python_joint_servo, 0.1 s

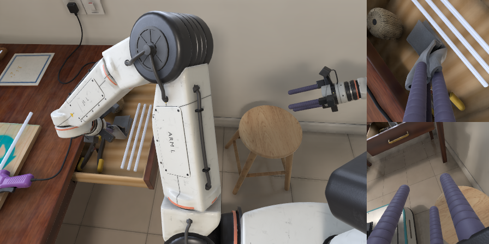R joints 121 54 48 113 -3 -38 -101, 562 -55 762, 7 86 -51, 90 17 41, 59. L joints 143 2 -63 123 97 -60 48, 424 597 737, 45 4 -89, -45 -85 -27, 12. Torso joints 460. Camera -5 210 1460, 55 13 -83, 12 -99 -8
right.servo_j([2.119, 0.941, 0.831, 1.975, -0.050, -0.655, -1.762])
right.gripper.move(0.059)
left.servo_j([2.502, 0.041, -1.101, 2.142, 1.697, -1.046, 0.844])
left.gripper.move(0.012)
torso.move(0.460)

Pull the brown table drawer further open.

left.servo_j([2.500, 0.049, -1.101, 2.176, 1.728, -1.018, 0.769])
left.gripper.move(0.009)
